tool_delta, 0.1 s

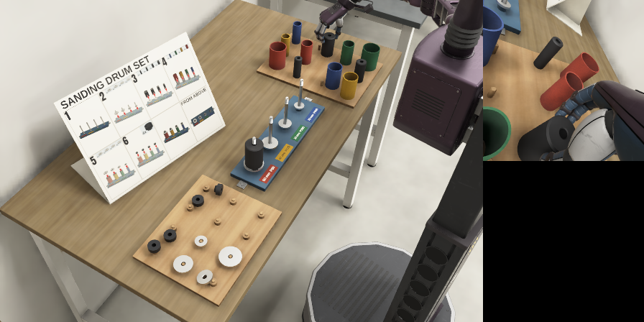R 287 1039 1484, 0 100 0, -95 0 -32, 38, tips 13 12 105, 20 63 105, 5 63 105, -8 34 55, -18 33 50. Base. Camera 1107, 0 74 67, 100 0 0

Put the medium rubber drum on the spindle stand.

R500500500500500500485t501515497i499493499m500497499r500500498l501500499 B500500500
